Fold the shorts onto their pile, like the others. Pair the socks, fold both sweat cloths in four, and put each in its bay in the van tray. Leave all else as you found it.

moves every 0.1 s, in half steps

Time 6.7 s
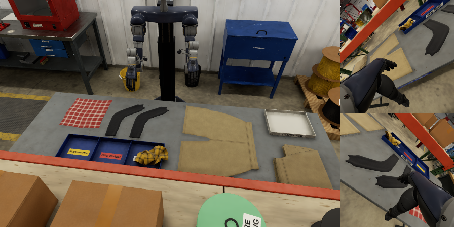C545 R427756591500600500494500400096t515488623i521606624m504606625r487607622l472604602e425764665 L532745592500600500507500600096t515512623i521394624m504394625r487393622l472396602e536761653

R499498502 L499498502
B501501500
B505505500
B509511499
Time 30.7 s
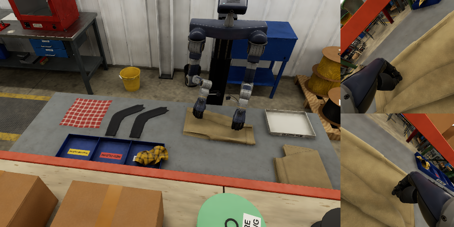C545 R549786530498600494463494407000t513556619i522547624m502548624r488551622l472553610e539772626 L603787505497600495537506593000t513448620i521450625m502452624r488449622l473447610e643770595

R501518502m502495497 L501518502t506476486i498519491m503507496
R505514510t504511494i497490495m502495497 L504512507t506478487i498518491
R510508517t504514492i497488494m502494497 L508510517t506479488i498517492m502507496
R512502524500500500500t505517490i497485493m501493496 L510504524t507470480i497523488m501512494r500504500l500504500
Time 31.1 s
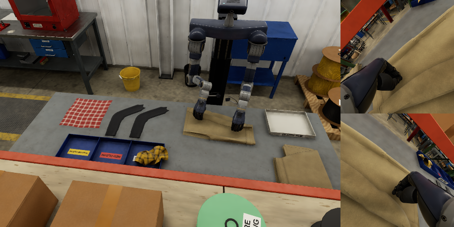C545 R549790532498600495463494407000t513556619i521548624m504550625r488551622l472553610e540772629 L603790506498600495537505593000t514449621i522449626m504451624r488449622l473447610e644770598

R511500526t507525483i498478489m501490494r500496500l500497500 L513500527
R511500526l500496500 L513500527
R510500524 L512500524
R510500522 L512498524i496521489
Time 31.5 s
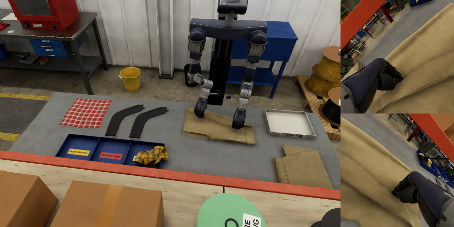C545 R552790538498600495463494407000t513557619i521547624m502548624r488547622l472550610e543772634 L606790512498600495537505593000t514448621i522451625m504451625r488453622l473451610e645771603

R510500522 L512498524m501512494
R510500522 L512498524
R512500522 L512498524
R511500520 L510498522
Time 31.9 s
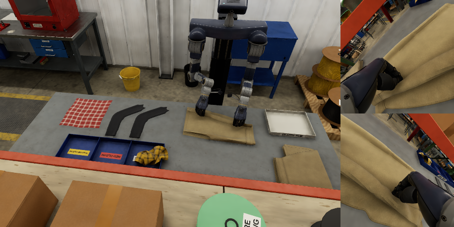C545 R554790542498600495463494407000t513557619i521547624m502548624r488547622l472549610e544771639 L609790517498600495537505593000t515448621i522450625m505451625r488453622l473451610e647772609

R510498517 L508500521
R506498514 L506498516
R503500511 L505500510
L503500505
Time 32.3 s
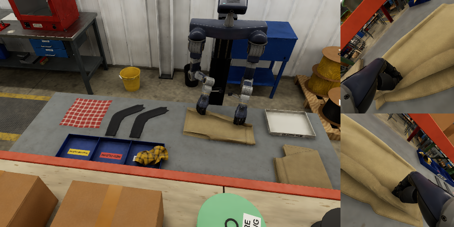C545 R556790545498600495463494407000t513557619i521547624m502548624r488547622l472549610e545771642 L610790520498600495537505593000t515448621i522450625m505452625r488453622l473451610e647772612

R501500502
hold
R499500502
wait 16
R502498507 L502498507
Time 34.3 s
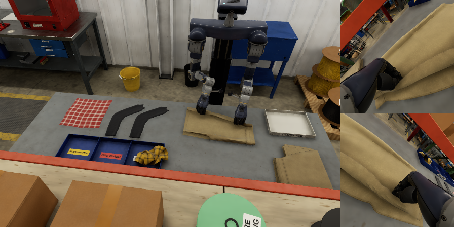C545 R556790545498600495463494407000t513557619i521547624m502548624r488547622l472549610e545770642 L610790520498600495537505593000t515448621i522450625m505452625r488453622l473451610e647772612

R505498512500498500500 L505498512
R508498517 L508500517
R506498521498498501500 L509498519
R508498523498496501500 L510498522
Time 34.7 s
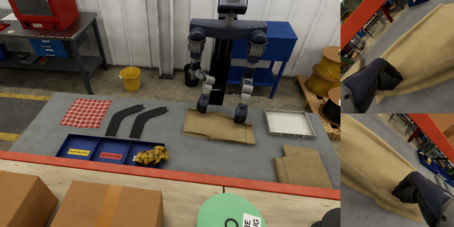C545 R557790549498600494465494407000t513557619i521547624m502548624r488547622l472549610e546770646 L612790524498600495537505593000t515448621i522450625m505452625r488453622l473451610e648772615

R508500521 L510500524
R508498521498498499500 L510500522
R508498521498496501500e515488534 L511500520
R508500523e515488534 L510498522
